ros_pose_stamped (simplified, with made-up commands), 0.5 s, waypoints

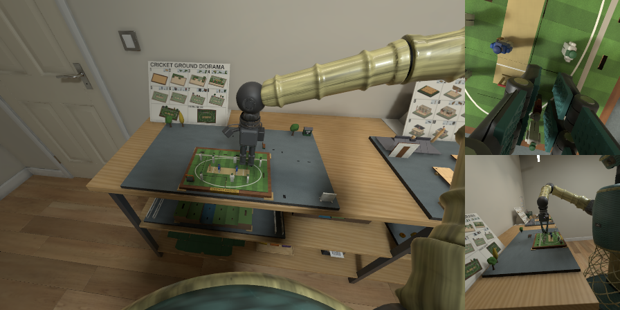R 598 -122 67, 0 0 -100, 97 -25 0, 16. Base. Head -7 42. Camera 133 -11 512, 74 -9 -67, -12 -99 0
pose: {position: {x: 0.5983, y: -0.1221, z: 0.0673}, orientation: {x: -0.790, y: -0.613, z: 0.001, w: 0.001}}
gripper: {position: 0.0155}
base: {forward: 0.0000, left: 0.0000, turn_left: 0.000}
head: {pan: -0.123, tilt: 0.733}

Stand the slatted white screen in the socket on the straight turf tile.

pose: {position: {x: 0.5794, y: -0.1463, z: 0.1084}, orientation: {x: -0.790, y: -0.613, z: 0.000, w: 0.000}}
head: {pan: -0.121, tilt: 0.733}
